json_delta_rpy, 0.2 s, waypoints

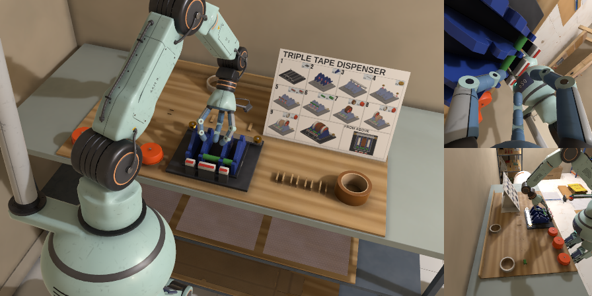R 324 -140 131, -65 -1 -76, -76 -11 64, 48, tips 0 -32 146, 28 16 146, -28 16 146. Base. Camera -612 -445 1035, 69 21 -69, 32 -95 3

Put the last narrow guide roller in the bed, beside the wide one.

{"arm": {"position": {"x": 21.6, "y": 28.0, "z": 25.1}, "rotation": {"roll": 6.9, "pitch": -1.7, "yaw": 10.7}, "thumb": {"thumb_x": 0.0, "thumb_y": -0.5, "thumb_z": 0.0}, "index": {"index_x": 0.1, "index_y": 0.5, "index_z": 0.0}, "middle": {"middle_x": -0.1, "middle_y": 0.0, "middle_z": -0.1}}, "base": {"forward": 0.0, "left": -0.1, "turn_left": 0.0}}
